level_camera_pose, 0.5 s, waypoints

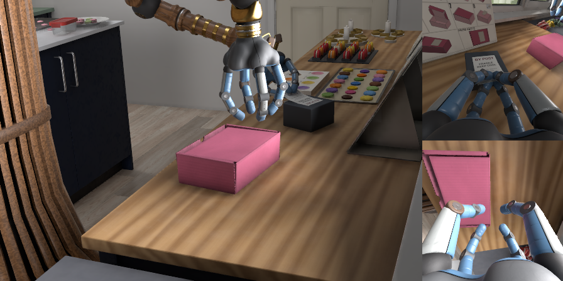R 86 430 1391, 6 100 -4, 25 -5 -97, 54, tips 0 -37 179, 37 0 178, 0 36 178, -37 0 179. L 224 517 1859, 37 39 -84, -42 -74 -53, 2, tips 0 11 178, 11 0 178, 0 -10 179, -11 1 179. Base. Camera 1411, -2 34 94, 100 5 0
R521608598506600496525495403054t500500500i500500500m500500500r500500500 L556629715537539416458426447002t500500500i500500500m500500500r500500500 B500500500

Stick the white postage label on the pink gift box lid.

R522608598506600496524495403054t500501500 L556626714534548419463428442000t500494497i491498495m500510494r511500494 B501500500
